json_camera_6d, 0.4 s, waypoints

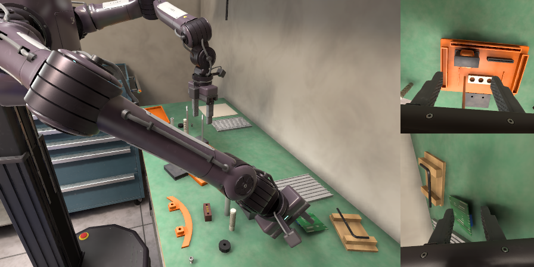R 247 226 599, 67 52 52, -67 73 14, 40. L 7 -60 875, 0 89 46, 58 38 -72, 72. Base. Camera 1329, 0 -89 -46
{"right": {"position": [0.247, 0.226, 0.599], "rotation": [0.307, 0.441, -0.844, -0.672, 0.728, 0.136], "gripper": 0.040}, "left": {"position": [0.007, -0.060, 0.875], "rotation": [0.816, -0.262, 0.515, 0.578, 0.378, -0.723], "gripper": 0.072}, "base": [0.000, 0.000, 0.000]}

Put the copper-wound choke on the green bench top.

{"right": {"position": [0.182, 0.180, 0.554], "rotation": [0.308, 0.439, -0.844, -0.872, 0.486, -0.065], "gripper": 0.040}, "left": {"position": [0.006, -0.009, 0.903], "rotation": [0.816, -0.263, 0.515, 0.578, 0.377, -0.723], "gripper": 0.072}, "base": [0.000, 0.000, 0.000]}
